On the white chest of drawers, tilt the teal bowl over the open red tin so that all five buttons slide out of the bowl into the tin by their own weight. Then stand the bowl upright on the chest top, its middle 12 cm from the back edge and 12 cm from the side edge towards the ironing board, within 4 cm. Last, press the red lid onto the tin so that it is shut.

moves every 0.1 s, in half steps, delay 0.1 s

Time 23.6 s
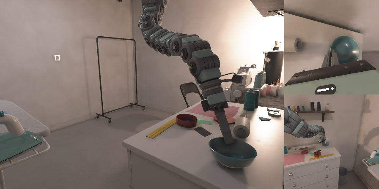C513 R570568362522590463467471410005e539488441

R502506501501500498519
hold
hold
hold
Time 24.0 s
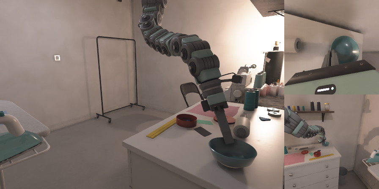C513 R570568362523590463466472410005e539488441

hold
hold
R500502503
hold
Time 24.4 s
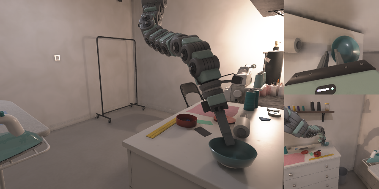C513 R570569362523590463467472410024e539488441

hold
hold
R500490503
R498478509
R495460519502502501500
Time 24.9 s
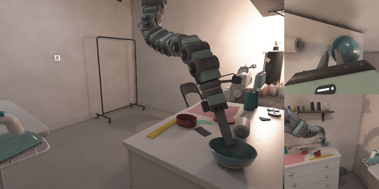C513 R570568363523590463467472410024e540489443

R496450535503504502540
R512462563509510505540
R531486587516518505540
R542502599521522506540
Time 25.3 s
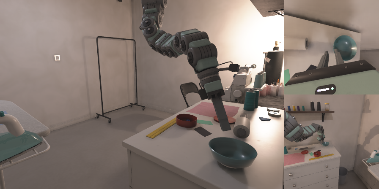C513 R571559373520592466463475411024e553489455

R548508601521524509540
R554508600523524510540
R555510601525524510540
R553506597524522508540
